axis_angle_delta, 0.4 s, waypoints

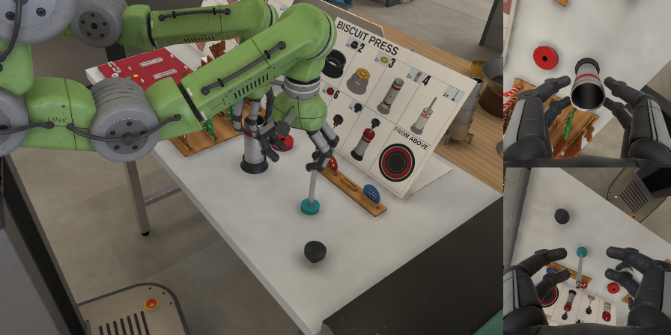R 453 -197 194, 0 0 -100, -68 74 0, 52, tips 19 -34 133, 18 34 134, -18 34 133, -18 -34 133. L 468 32 126, 0 0 -100, -75 -66 0, 49, tips 18 32 147, 18 -32 147, -18 -33 146, -18 33 146. Base. Camera 116 -767 735, 30 70 -65, 92 -40 0

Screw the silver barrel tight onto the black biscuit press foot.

right position: 0.0 0.0 0.0; rotation: -0.15 0.18 0.97 0.4; gripper: 5.2; thumb: 0.0 0.0 0.0; index: 0.0 0.0 0.0; middle: 0.0 0.0 0.0; ring: 0.0 0.0 0.0
left position: 0.0 0.0 0.0; rotation: -0.23 -0.97 0.01 0.2; gripper: 3.6; thumb: 0.0 -0.8 0.0; index: 0.0 0.9 0.0; middle: 0.0 0.8 0.0; ring: 0.0 -0.8 0.1
base: 0.0 0.0 0.0
